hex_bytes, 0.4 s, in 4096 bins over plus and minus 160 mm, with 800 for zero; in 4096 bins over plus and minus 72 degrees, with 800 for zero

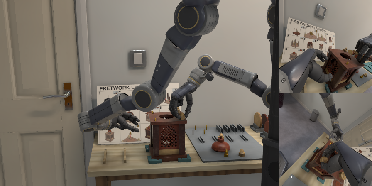R 166 393 1359, 0 100 0, -98 0 -19, 18, tips 15 30 124, 24 62 125, 7 64 125, -10 40 61, -21 39 54. L -26 437 1368, 86 49 14, 3 22 -98, 51, tips 15 -14 125, 24 -80 126, 6 -80 126, -10 -40 66, -21 -39 59. Base. Camera 581, -1 21 98, 100 3 0

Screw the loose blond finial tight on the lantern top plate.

7FD8057FE7F67FEBEAF658007F280780780D8067F880E80780380A7D97FC8077EE80080080080080080076F800800800800800800800800800800800800800800800800800800
